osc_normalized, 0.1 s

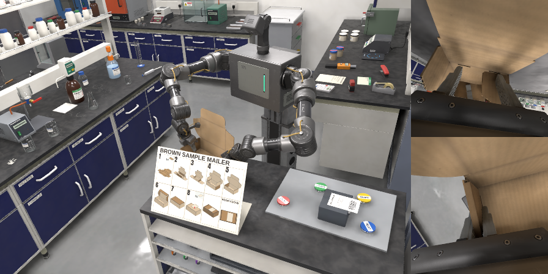R 471 -156 916, -35 -6 -94, 1 100 -6, 12. L 484 77 920, 0 -71 -71, 100 0 0, 66. Base. Camera 1415 1117 1995, -53 -65 -54, -73 68 -9

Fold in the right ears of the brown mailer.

[0.000, 0.000, 0.000, 0.000, 0.000, 0.000, 0.84, -0.002, -0.017, -0.002, 0.000, 0.000, 0.000, -0.21, 0.000, 0.000, 0.000]
